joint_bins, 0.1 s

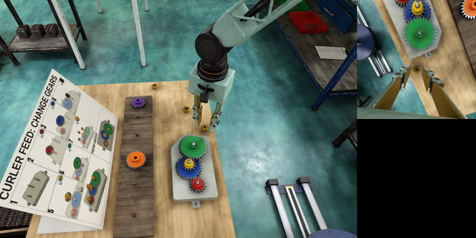R joints 39 48 95 0 38 -97, 680 -518 49, 0 1 -100, 85 -52 -1, 42. Torso joints 155. Base. Camera 808 -12 719, -3 -62 -78, -100 6 -1

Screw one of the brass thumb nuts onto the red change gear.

128 129 128 128 127 118 61 128 128 128 128
